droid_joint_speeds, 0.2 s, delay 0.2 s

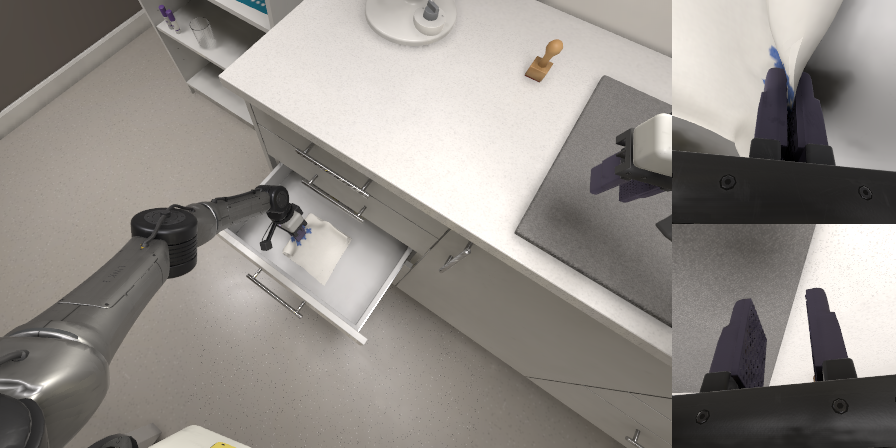R joints 100 54 -94 105 -84 86 -133, 527 -269 1049, 8 9 -99, -6 99 8, 30. L joints 42 23 -87 38 105 -50 -19, 483 229 508, -13 -40 -91, 27 87 -42, 3. Torso joints 302. Base. Camera 213 18 1425, 34 12 -93, 32 -95 0

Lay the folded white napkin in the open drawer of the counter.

[0.00, 0.00, 0.00, 0.00, 0.00, 0.00, 0.00, 0.68, 0.00, 0.00, 0.00, 0.01, 0.00, 0.00, 0.01, 1.00, 0.000, 0.000, 0.000, 0.00]
